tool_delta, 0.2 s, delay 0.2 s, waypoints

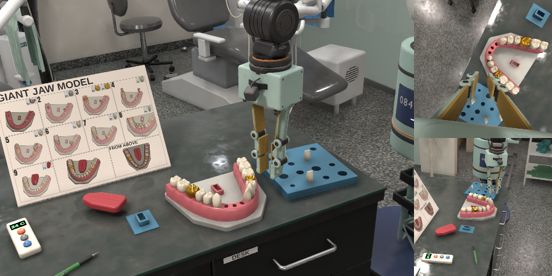R 110 571 987, -1 100 -1, -69 0 72, 29. Base. Camera 689, -3 45 89, 100 6 0

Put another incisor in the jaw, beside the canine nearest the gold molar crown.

R400480504500498533500 B500500500
